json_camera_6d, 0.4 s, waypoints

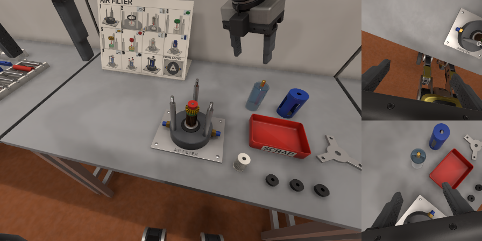R 179 -169 387, 38 51 77, 61 48 -63, 72. L -204 -109 233, 0 64 77, 100 7 -6, 110. Base. Head 5 50. Camera 423, 0 -64 -77
{"right": {"position": [0.179, -0.169, 0.387], "rotation": [0.690, -0.712, 0.130, 0.613, 0.480, -0.628], "gripper": 0.072}, "left": {"position": [-0.204, -0.109, 0.233], "rotation": [0.086, -0.763, 0.640, 0.996, 0.066, -0.056], "gripper": 0.110}, "base": [0.000, 0.000, 0.000], "head": [0.086, 0.873]}

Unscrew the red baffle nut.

{"right": {"position": [0.101, -0.133, 0.361], "rotation": [0.444, -0.759, 0.477, 0.886, 0.291, -0.361], "gripper": 0.072}, "left": {"position": [-0.203, -0.109, 0.233], "rotation": [0.086, -0.763, 0.640, 0.996, 0.066, -0.056], "gripper": 0.110}, "base": [0.000, 0.000, 0.000], "head": [0.086, 0.871]}
